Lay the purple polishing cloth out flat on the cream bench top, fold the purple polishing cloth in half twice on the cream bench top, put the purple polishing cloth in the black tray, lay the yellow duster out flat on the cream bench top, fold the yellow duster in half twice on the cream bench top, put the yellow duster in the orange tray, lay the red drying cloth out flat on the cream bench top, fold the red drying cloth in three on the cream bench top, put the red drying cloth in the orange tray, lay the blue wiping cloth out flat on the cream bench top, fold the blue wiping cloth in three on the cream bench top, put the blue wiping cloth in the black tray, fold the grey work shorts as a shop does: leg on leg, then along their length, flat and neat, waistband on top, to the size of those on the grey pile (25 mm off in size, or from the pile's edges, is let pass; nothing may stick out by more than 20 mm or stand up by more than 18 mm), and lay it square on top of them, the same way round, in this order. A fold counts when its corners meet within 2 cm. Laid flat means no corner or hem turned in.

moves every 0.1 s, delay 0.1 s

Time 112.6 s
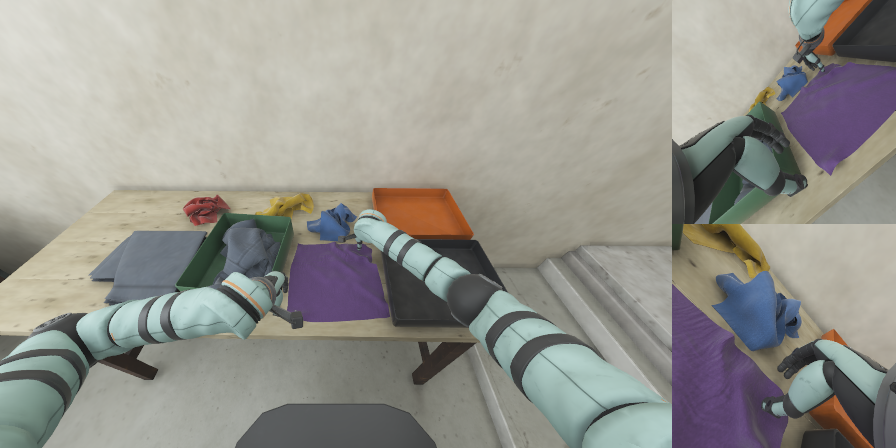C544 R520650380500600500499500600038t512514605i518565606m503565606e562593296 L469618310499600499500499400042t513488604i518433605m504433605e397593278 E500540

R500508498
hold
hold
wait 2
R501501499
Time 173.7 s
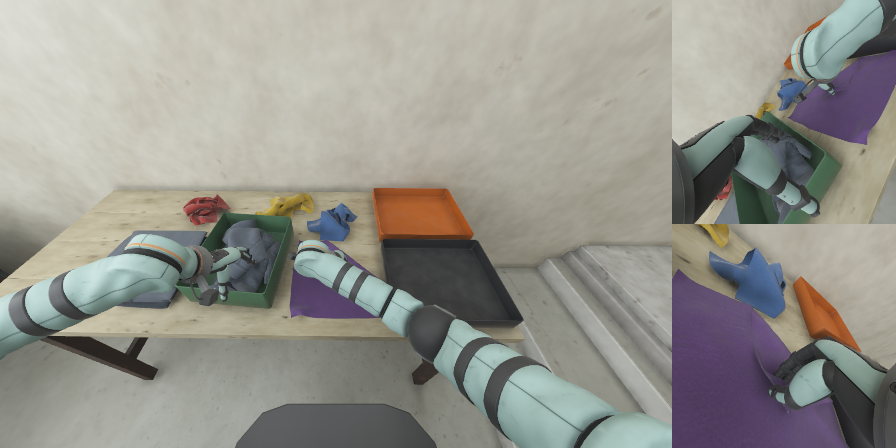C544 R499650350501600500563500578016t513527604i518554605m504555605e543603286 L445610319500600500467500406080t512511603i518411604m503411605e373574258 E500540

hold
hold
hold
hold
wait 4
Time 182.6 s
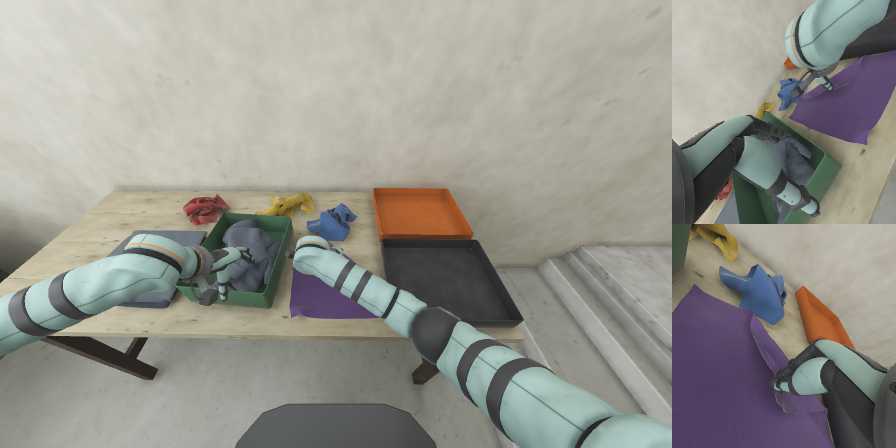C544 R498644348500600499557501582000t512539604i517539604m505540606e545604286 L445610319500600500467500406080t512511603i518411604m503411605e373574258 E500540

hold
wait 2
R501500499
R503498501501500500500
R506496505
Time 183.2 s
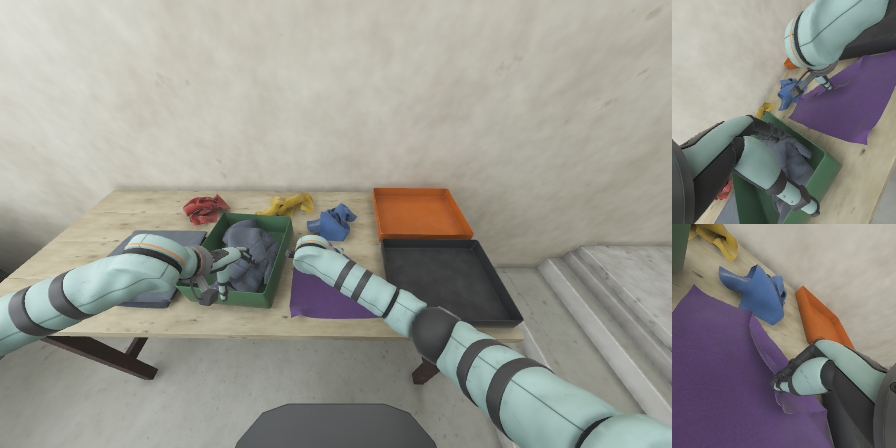C544 R498643348500600499557500582000t512539604i517539604m505540606e545604286 L445610319500600500467500406080t512511603i518411604m503411605e373574258 E500540

R510493508501500499500
R513490510502500499500
R515490511502500499500
R515490511502499498500e511494508
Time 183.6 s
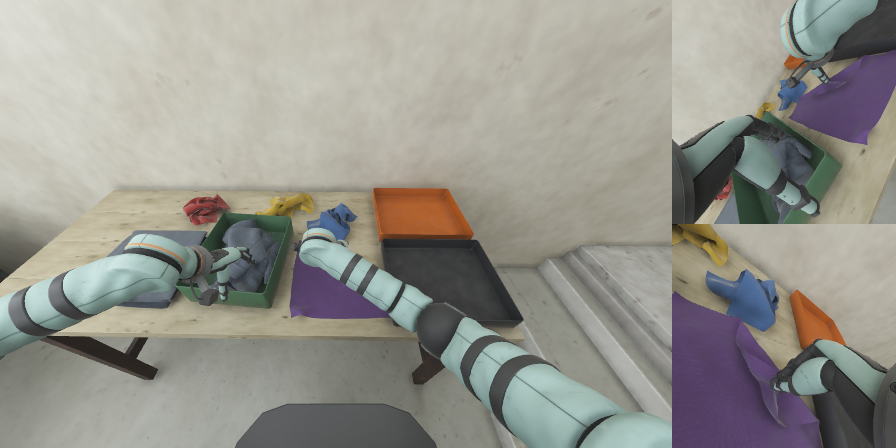C544 R502640353501600502557498582000t512539604i517539604m505540606e548603287 L445610319500600500467500406080t512511603i518411604m503411605e373574258 E500540

R514490511502499498500
R513490511502500499500
R514489511502500499500
R513490511503500499500
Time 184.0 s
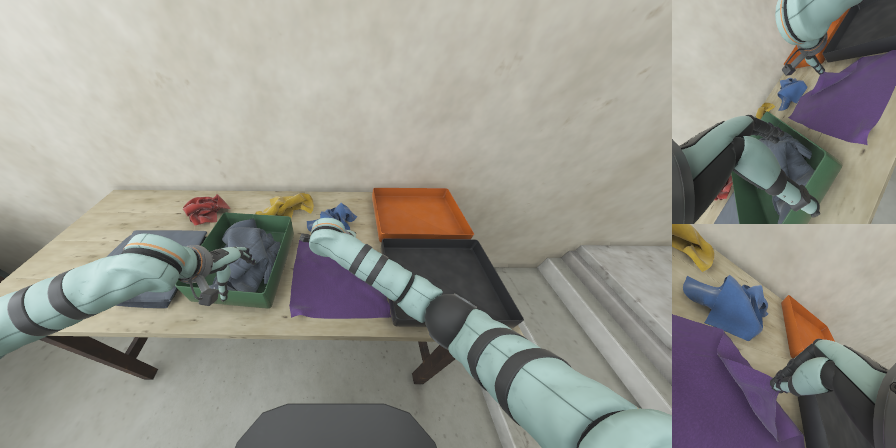C544 R508635358504600504557494582000t512539604i517538604m505540606e552600290 L445610319500600500467500406080t512511603i518411604m503411605e373574258 E500540

R514494513503499498500
R514499513503498498500
R515503513504498498500
R515506513504498498500
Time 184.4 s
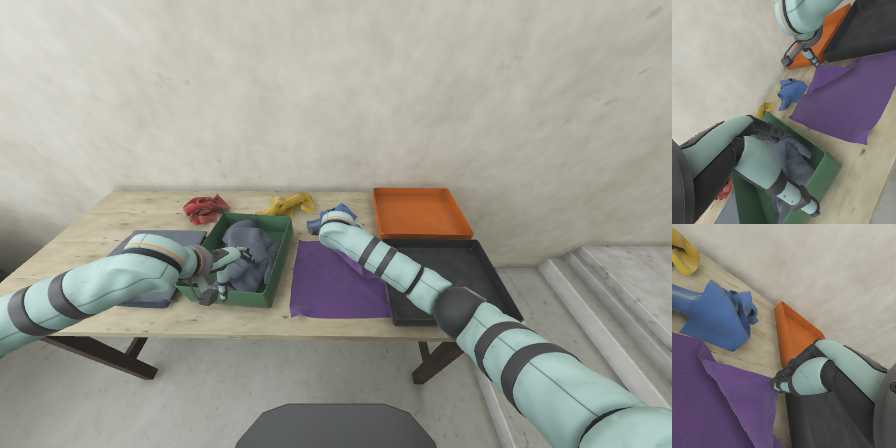C544 R515633365507599510555488583000t512539604i517538604m505540606e557597293 L445610319500600500467500406080t512511603i518411604m503411605e373574258 E500540

R515507513504498498500
R514506513504498498500
R514506512504498497500e509492505
R514507512504498498500
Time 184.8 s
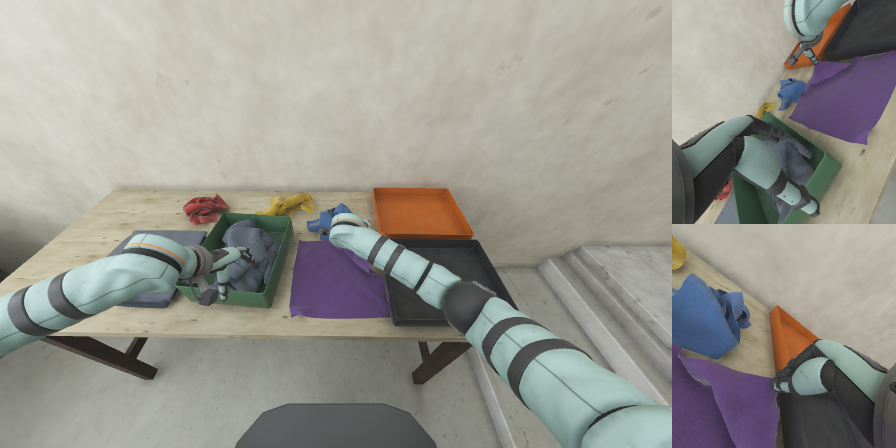C544 R521635371509598515552482584000t512539604i517538604m505540606e560596294 L445610319500600500467500406080t512511603i518411604m503411605e373574258 E500540

R515507513504498498500
R515508513504497498500
R513509510504498498500
R510510508504499498500
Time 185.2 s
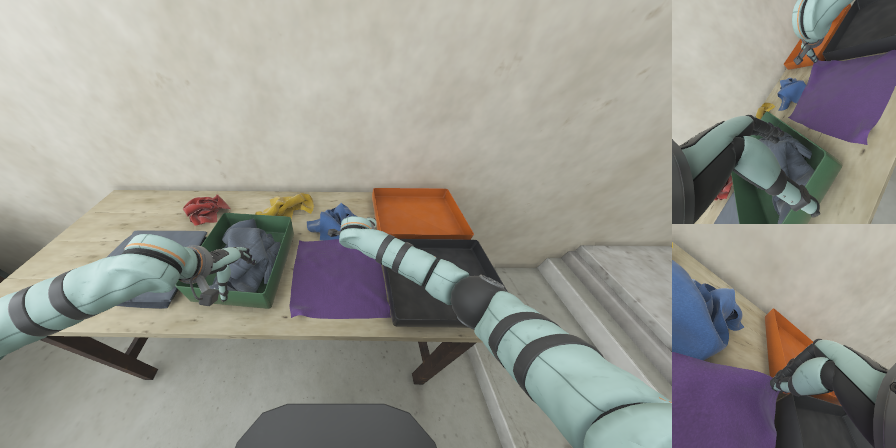C544 R527639377512597521548476584000t512539604i517538604m505540606e563593296 L445610319500600500467500406080t512511603i518411604m503411605e373574258 E500540

R508511507503499498500
R506513505503500499500
R506513505503500499500
R506512505503500498500
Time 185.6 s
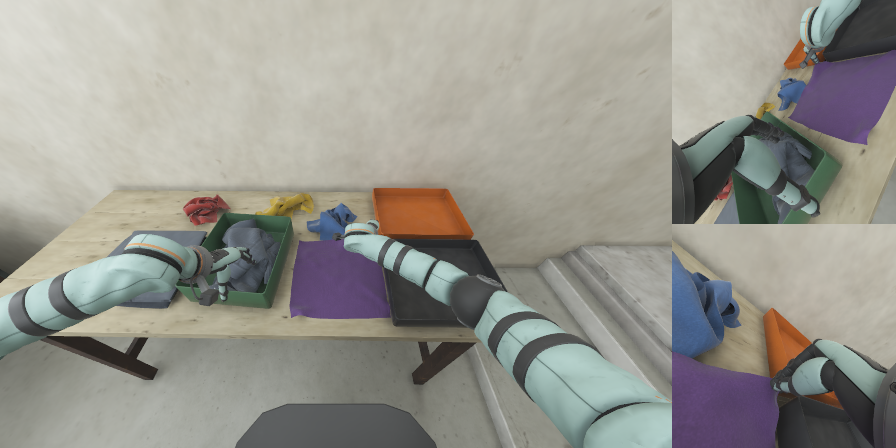C544 R530644380515596526547470583000t512539604i517538604m505540606e563593296 L445610319500600500467500406080t512511603i518411604m503411605e373574258 E500540

R506512504503500498500
R505512503502500499500
R502511501
R500509500501500500500
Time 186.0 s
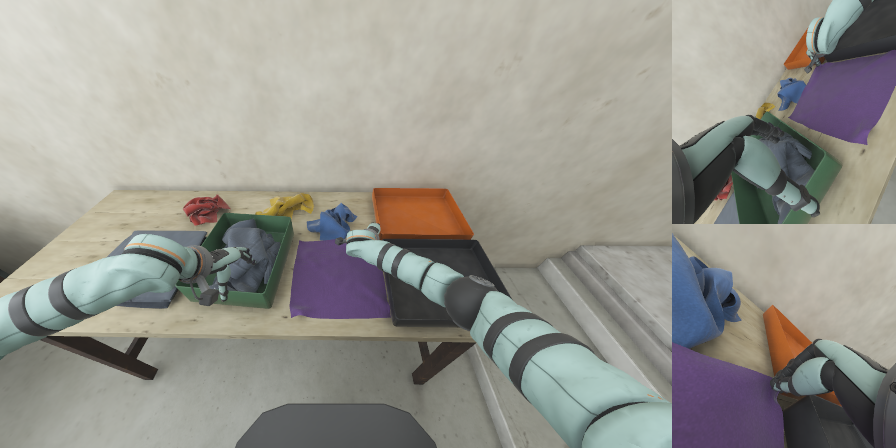C544 R532649383517594529546467582000t512539604i517538604m505540606e561594296 L445610319500600500467500406080t512511603i518411604m503411605e373574258 E500540

R500507499
R501505499
hold
hold
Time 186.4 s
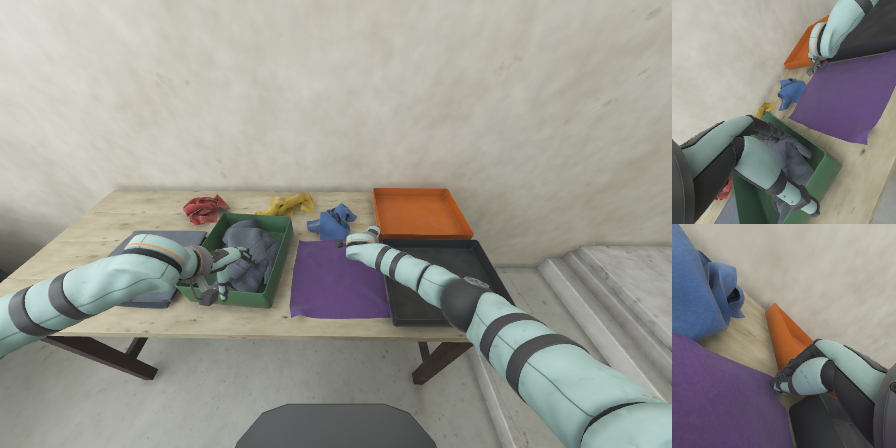C544 R532652383517594529546466582000t512539604i517538604m505540606e559594295 L445610319500600500467500406080t512511603i518411604m503411605e373574258 E500540

R500501499
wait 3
R501501500
R501502500
hold
hold
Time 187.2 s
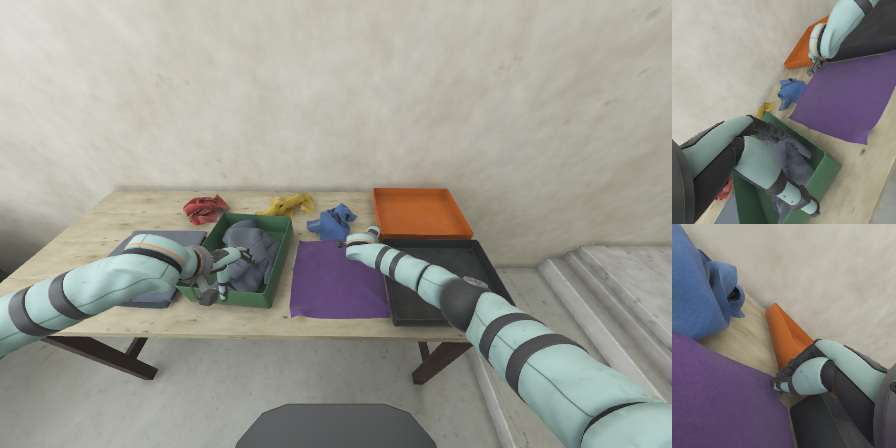C544 R532652383517594529546466582000t512539604i517538604m505540606e558594295 L445610319500600500467500406080t512511603i518411604m503411605e373574258 E500540

R500502499
hold
R501501500
hold
R501502499
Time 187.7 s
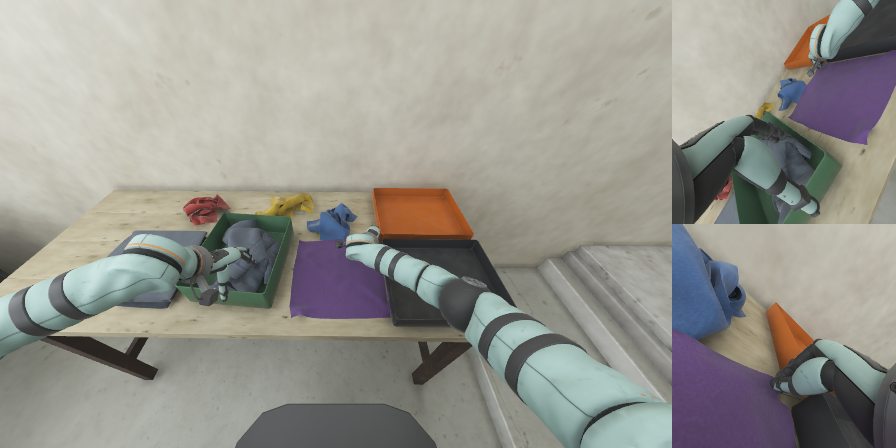C544 R532652383517594529546466582000t512539604i517538604m505540606e558594295 L445610319500600500467500406080t512511603i518411604m503411605e373574258 E500540

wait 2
R501501500 L502501500t500498501
L508504499500502500500t500490501i500506501m500506500
L515507498500504500500t500484501i500511501m500512500
L523511498500505500500t500489501i500512501m500512500
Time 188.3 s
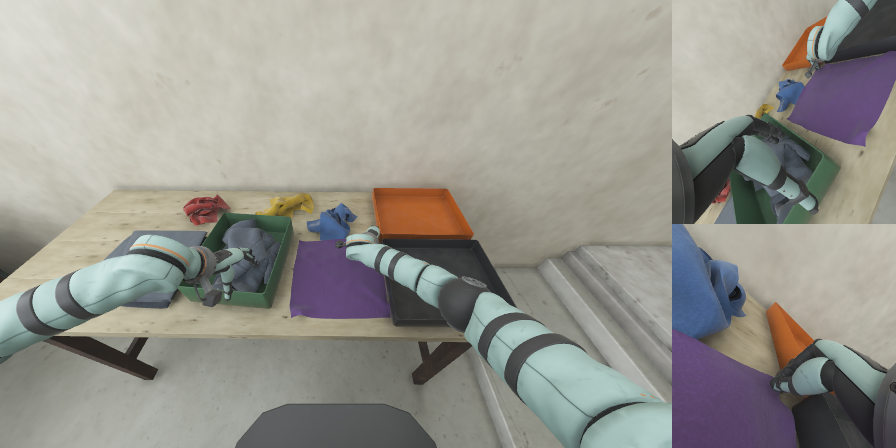C544 R532652383517594529546466582000t512539604i517538604m505540606e558594295 L447611319500600500465500406078t512506604i518415605m503414605e374575259 E500540

L530514498500506500500t501492500i500511500m500512500
L532515497500507500500i500511500m500512500
L531515497500507500500t500498498i500510500m500512500
L529516496500507500500t500493500i500511500m500512500
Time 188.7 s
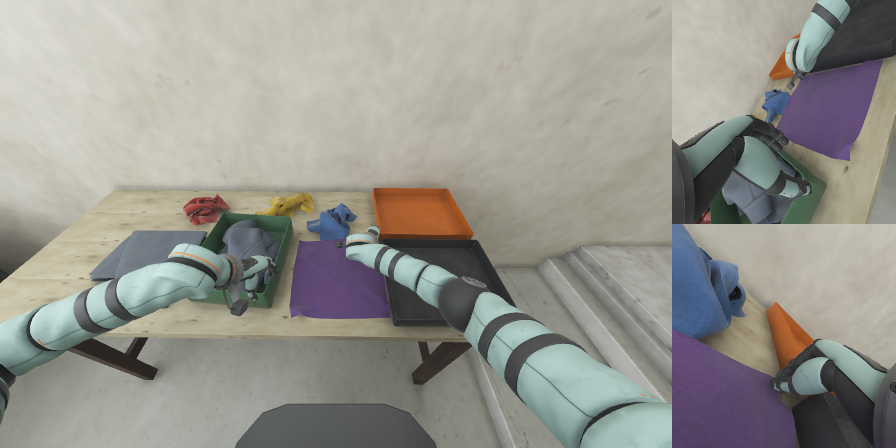C544 R532652383517594529546466582000t512539604i517538604m505540606e558594295 L459617318500600500456500410051t513495605i518430606m503430605e381584266 E500540

L526518496500507500500t500489500i500512500m500512500
L518523499500506500500t500489500i500513500m500512500
L510527501500506500500t500490500i500507500m500506500
L507529501500506499500t500489500i500505500m500504500
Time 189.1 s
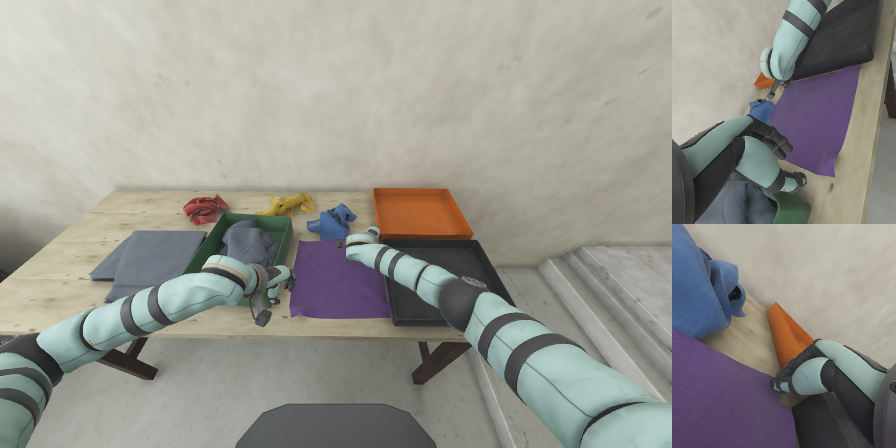C544 R532652383517594529546466582000t512539604i517538604m505540606e557594295 L469626318499600500447499415026t513484605i518445606m503445606e388592270 E500540

L505530501500506499500t500496499i500505499m500503499
L505529502500506500500t501483494i499513495m501507497
L505529502501506500500t500496500i500500499m500501500
L505526502501505500500t500492498i500503499m500502499
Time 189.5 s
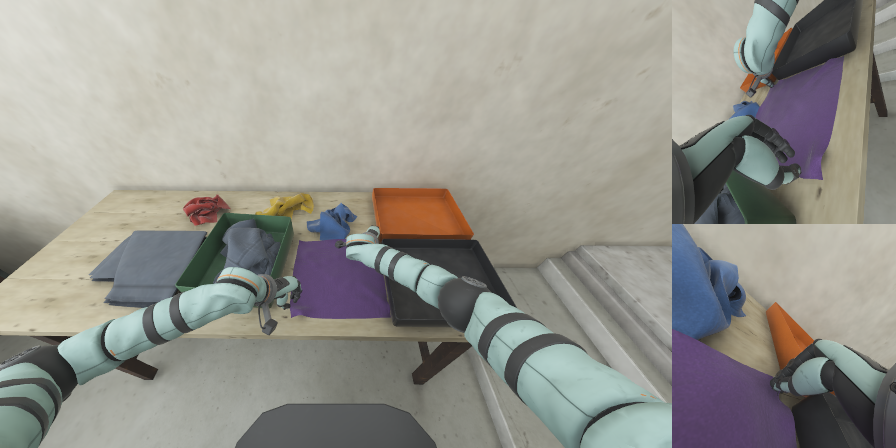C544 R532652383517594529546466582000t512539604i517538604m505540606e558594295 L471639319499600499439499421005t513471602i517455603m504451604e391597267 E500540

L503522501500503500500t499506502i501493502m500497501
L501517499t499504502
L500513499
L500511499
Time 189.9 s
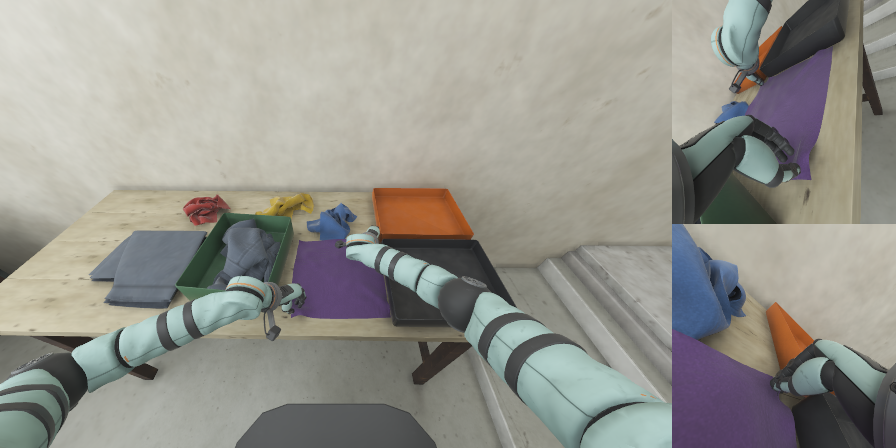C544 R532652383517594529546466582000t512539604i517538604m505540606e558594295 L472648319500600500436499423012t512474604i518448605m504448605e393601265 E500540

L500510499
L501509499
L500507499
L500504499
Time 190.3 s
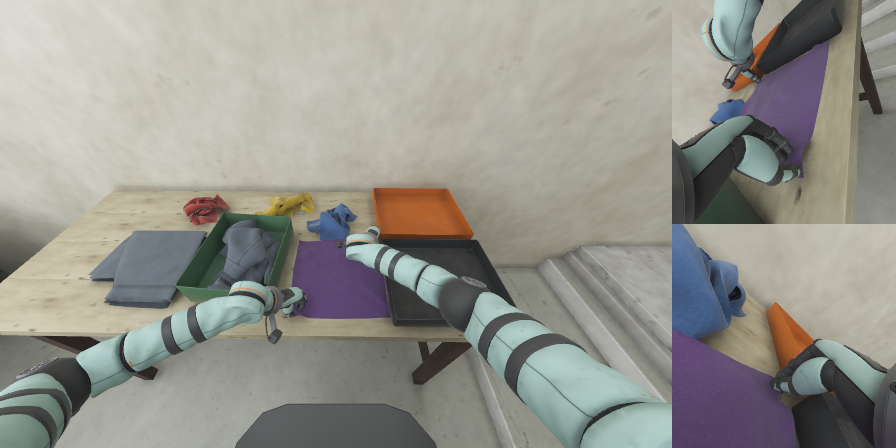C544 R532652383517594529546466582000t512539604i517538604m505540606e558594295 L472652319500600500436499423014t512474605i518448605m504448605e394602264 E500540

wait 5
L501500500
hold
hold
hold
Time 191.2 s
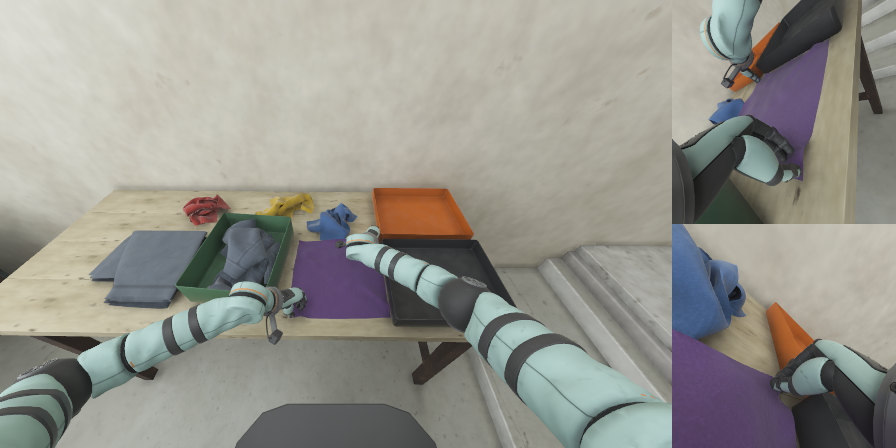C544 R532652383517594529546466582000t512539604i517538604m505540606e558594295 L472652319500600500436500423014t512474605i518448605m504448605e394603264 E500540

hold
L500501499
L500502499
hold
hold
Lt500500499
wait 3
R500500499t502513495
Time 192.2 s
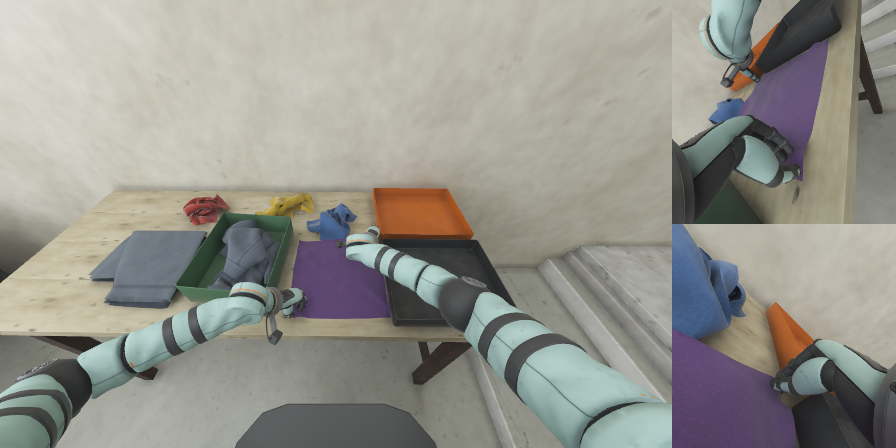C544 R532652383517594529546466582000t512539604i517538604m505540606e558594295 L472652319500600500436499423013t512474604i518448605m504448605e394603264 E500540

R500499499t501505498i500500499m499499498
R500498499t501492500i501511501m499509499
R499497499t501483500i501517501m499515499
Rt501481501i501516501m499516500 Lt501496499i499502500m500501500
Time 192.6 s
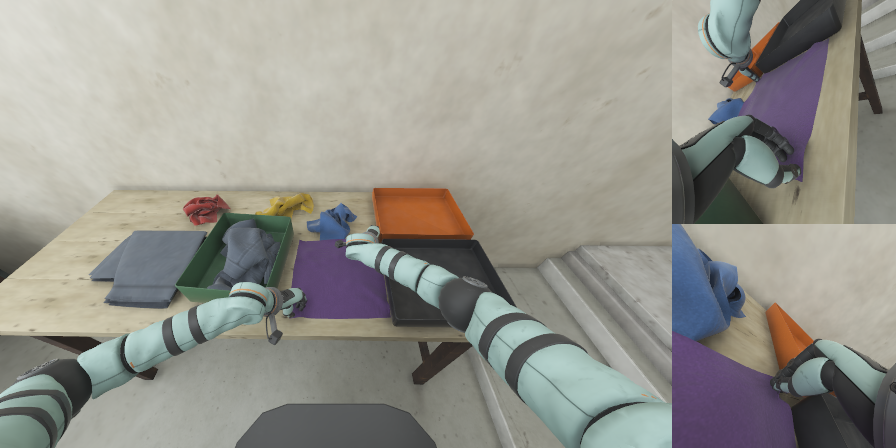C544 R532652383517594529546466582000t512539604i517541605m504543605e558594295 L472652319500600500436499423013t512474604i518448605m504448605e394603264 E500540

Rt500486500i500510500 Lt501490497i499506498m500503499
Rt500495500m500503500 Lt500500501i500500501m500500501
Li500498501m500499501
hold
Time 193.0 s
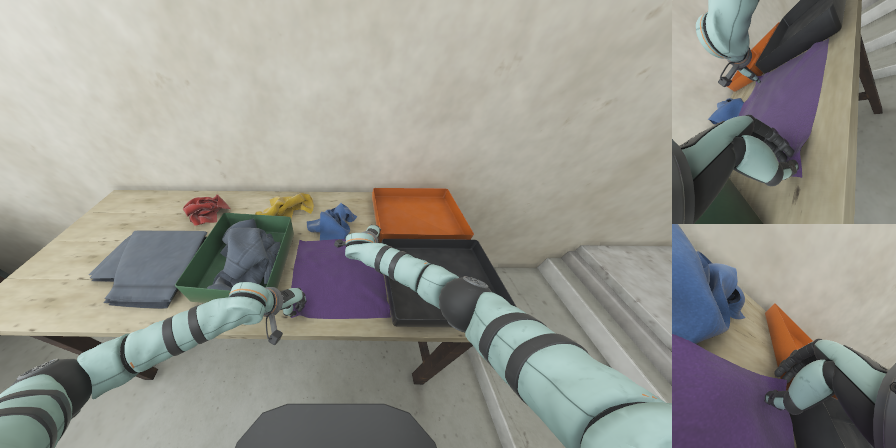C544 R532651383517594529546466582022t513522604i518556605m503557605e558594295 L472652319500600500436499423006t513469603i517451604m504450605e394603264 E500540

R501499500499499501500 Lm500499500
R501496500498498501500 Lm500499500
R501492499497498502500
R502489499496497503500
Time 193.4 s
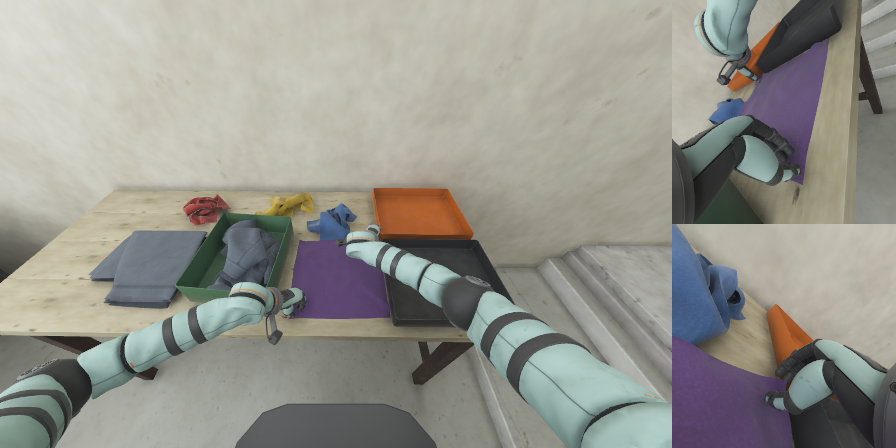C544 R532650383516595528545468583023t513521605i518556605m504557605e559594296 L472652319500600500436500423012t512473605i517448605m504448605e394603264 E500540

R502488499495496503500
R502488499494496503500 Lt500501500
R502486495494494502500
R501484488494492502500 Lt501501499
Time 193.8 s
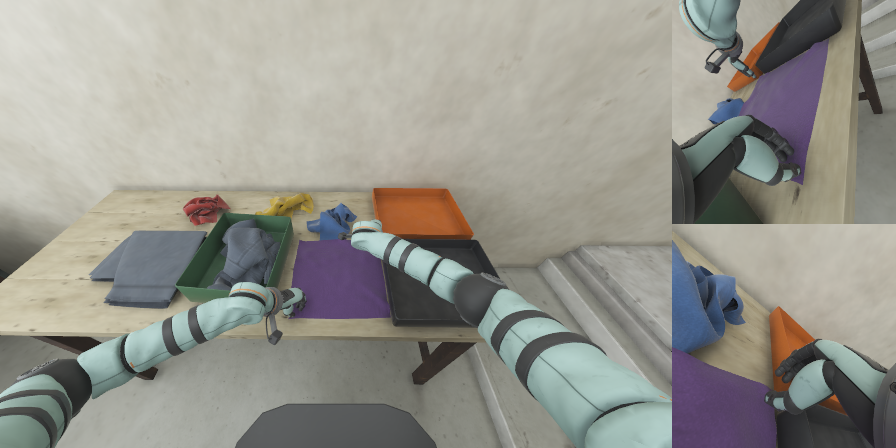C544 R532645383510597521542476588022t513522605i518556605m504557605e565592296 L472652319500600500436499423012t512473605i517448605m504448605e394603264 E500540

R503483482494489502500
R504482478494487502500e534496495
R503482475493487502500
R502483475493487501500 Lt500500501i501499500
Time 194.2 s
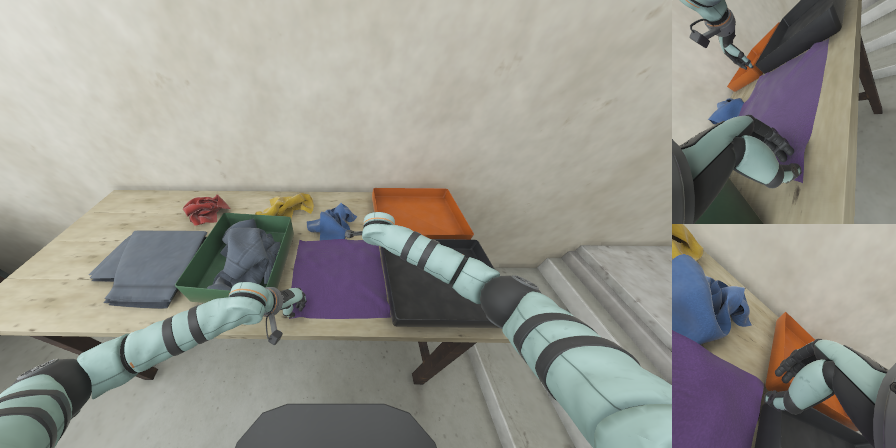C544 R533637375505599514528485595022t513522605i518556605m504557605e578591295 L472652319500600500436500423013t513474604i517448605m504448605e394603264 E500540

R501482475493486501500
R502482474493486501500
R502485478494488501500
R501489483495491501500
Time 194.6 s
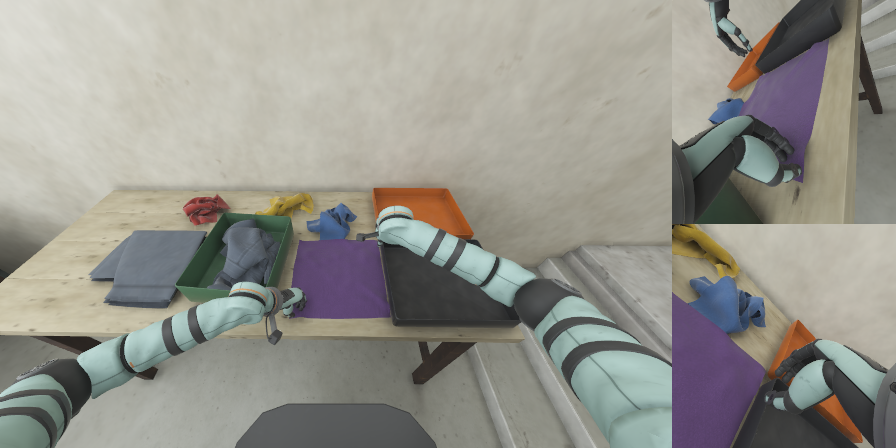C544 R534629364501600505508495600022t513522605i518556605m504557605e590589291 L472652319500600500436500423013t513474605i518448605m504448605e394603264 E500540

R500494489496495501500 Li499500500
hold
R500500499
hold
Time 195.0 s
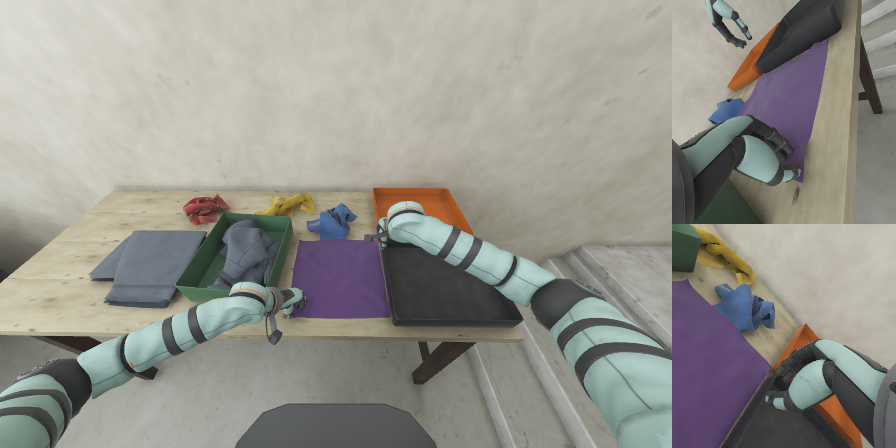C544 R534625359500600500499500600022t513522605i518556605m504557605e593587291 L472652319500600500436499423013t513474605i518448605m504448605e394603264 E500540

Lt499500499
L500502499
L499502498
L497502496
L496502495
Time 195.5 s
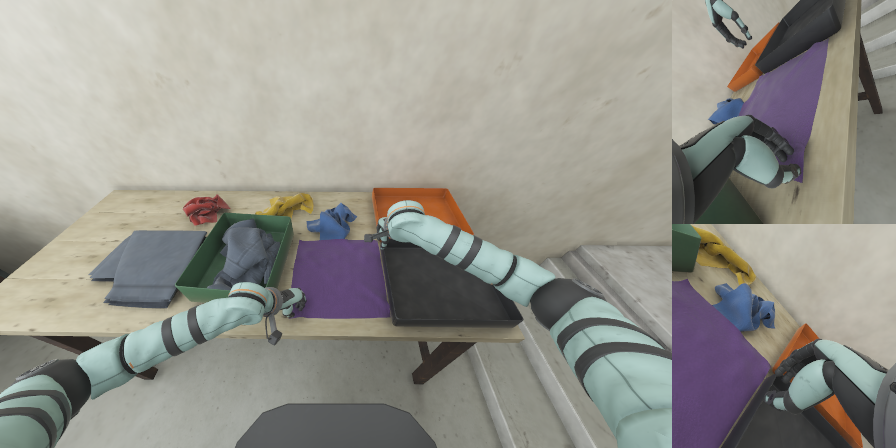C544 R534625359500600500499500600022t513522605i518556605m504557605e593587291 L472652319500600500436500423013t512474604i517448605m504448605e394603263 E500540

L495502495t500500501i501500500
L495502495500500500500
L495502495
L495502494
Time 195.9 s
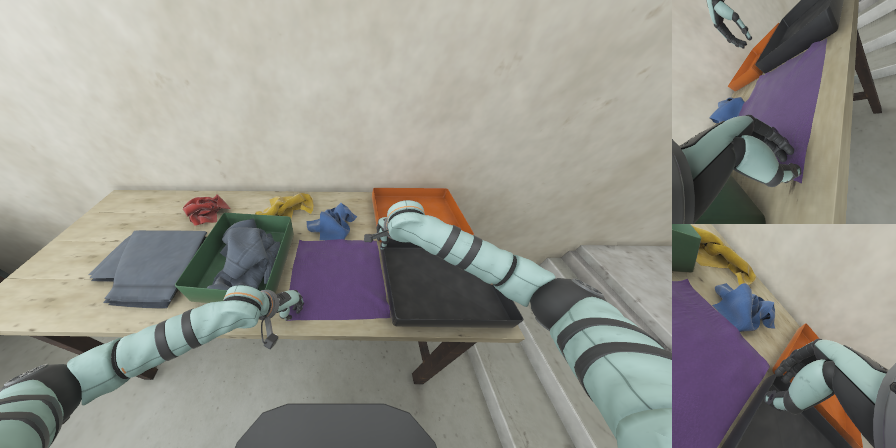C544 R534625359500600500499500600022t513522605i518556605m504557605e593587291 L470652317500600500436500423013t512473605i518448605m504448605e392602262 E500540

L496502495
L497502496501500500500
L498502497
Lt501501500m499500500
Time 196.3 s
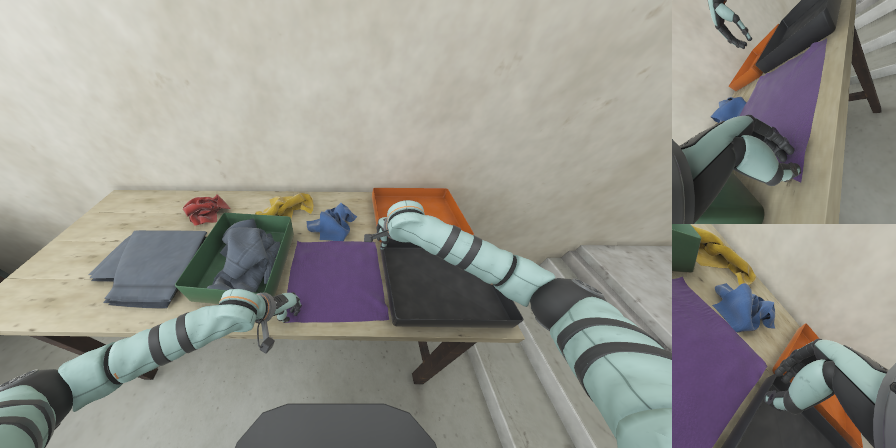C544 R534625359500600500499500600022t513522605i518556605m504557605e593587291 L469652316500600501436501423012t512473605i518448605m504448605e390602260 E500540

hold
L499502499t501502500
Li499500500
L499500498t500509500i499494500m500493500
L500498498t500516500i499486500m501486500
L500494499i500487500m501487500
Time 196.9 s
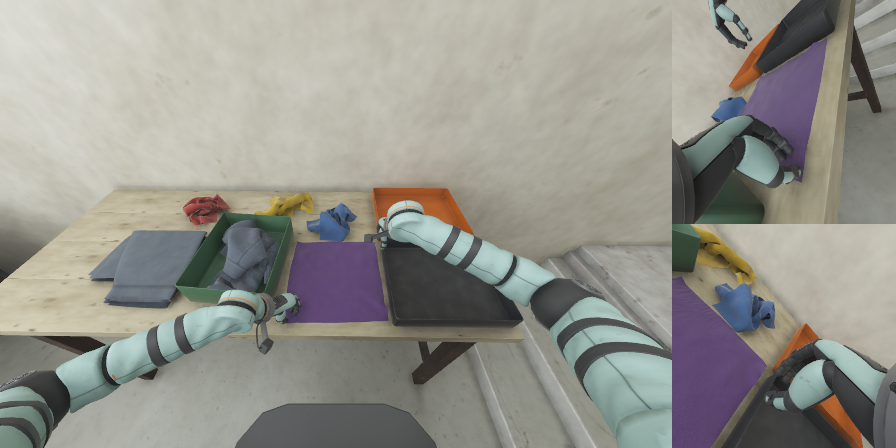C544 R534625359500600500499500600022t513522605i518556605m504557605e593587291 L468652315500600501436501423021t513478605i517444605m503444605e390602259 E500540

L500490499499500500500t500507500i500493500m501493500
L500488499t500501500
L500487500
L499484498500497500500
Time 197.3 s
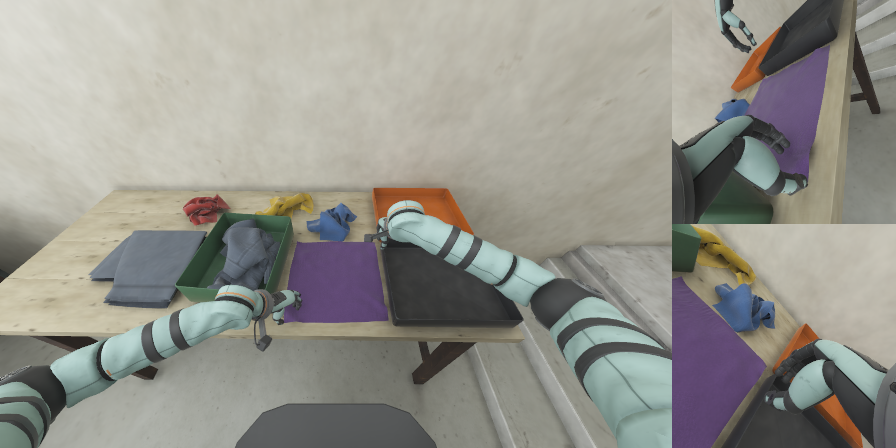C544 R534625359500600500499500600022t513522605i518556605m504557605e593587291 L468647315500600500436500423040t513487604i517435605m504434605e389600261 E500540

L498480494500492500500
L498479490500488500500
L500479488500487500500
L500478488500487500500
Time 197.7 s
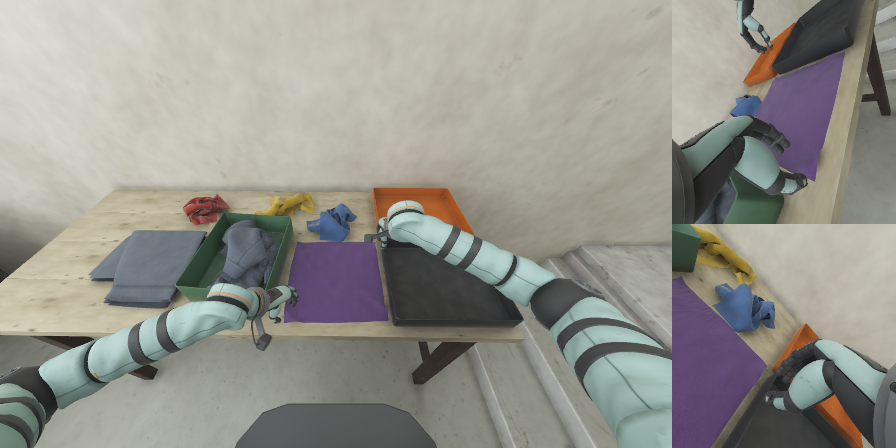C544 R534625359500600500499500600022t513522605i518556605m504557605e593587291 L468637312500600500449500414040t513487604i517435605m504434605e388599260 E500540

L499478488500487501500
L499482490500489501500
L499487492500491500500
L500492494500495500500
